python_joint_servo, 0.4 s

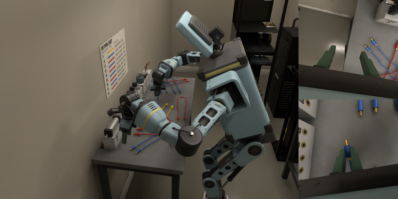R joints 103 41 -91 108 61 -102 135, 502 -258 61, 16 -39 -91, -93 -36 0, 13. L joints 85 67 -43 102 78 -102 27, 503 440 188, 16 0 -99, -1 -100 0, 60. Torso joints 416. Base. Camera 148 1340 916, 22 -85 -48, -97 -23 -4
right.servo_j([1.800, 0.714, -1.592, 1.879, 1.057, -1.776, 2.361])
right.gripper.move(0.013)
left.servo_j([1.491, 1.172, -0.754, 1.773, 1.354, -1.778, 0.467])
left.gripper.move(0.060)
torso.move(0.416)
base.move(0.000, 0.000, 0.000)

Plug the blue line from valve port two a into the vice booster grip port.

right.servo_j([1.863, 0.938, -1.605, 1.949, 0.993, -1.522, 1.741])
right.gripper.move(0.000)
left.servo_j([1.489, 1.172, -0.755, 1.772, 1.353, -1.777, 0.467])
